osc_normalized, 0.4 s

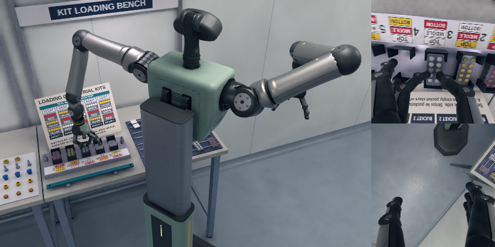R 412 -313 399, 0 0 -100, 0 100 0, 126, tips 0 -75 145, 23 74 147, 0 74 147, -23 74 147. L -47 614 71, 2 -1 -100, -83 56 -2, 10, tips 0 15 145, 23 -78 144, 0 -13 147, -23 -78 145. Base. Camera -956 -644 1312, 67 44 -60, 56 -83 1

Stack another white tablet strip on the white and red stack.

[0.000, 0.000, 0.000, 0.000, 0.000, 0.000, -1.00, 0.000, 0.000, 0.000, 0.000, 0.000, 0.000, 0.000, 0.000, 0.000, 0.000, 0.000, 0.000, 0.002, 0.001, -0.050, 0.000, 0.000, 0.000, 1.00, 0.000, 0.007, 0.003, 0.000, 0.000, 0.000, 0.000, 0.000, 0.000, 0.000, 0.000, 0.000, 0.000, 0.000, 0.000]
